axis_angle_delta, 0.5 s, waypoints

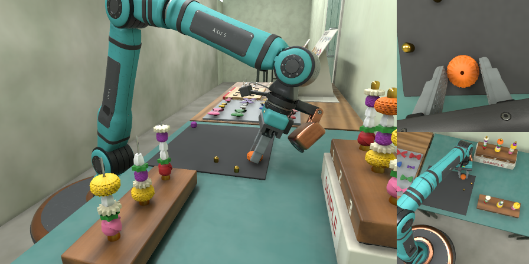R 620 -340 25, -37 1 -93, 2 100 0, 41. Camera 583 -982 301, -15 93 -32, 99 15 -4

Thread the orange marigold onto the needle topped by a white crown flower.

position: 0.0 0.0 -0.1; rotation: -0.95 0.31 -0.04 0.3; gripper: 3.7
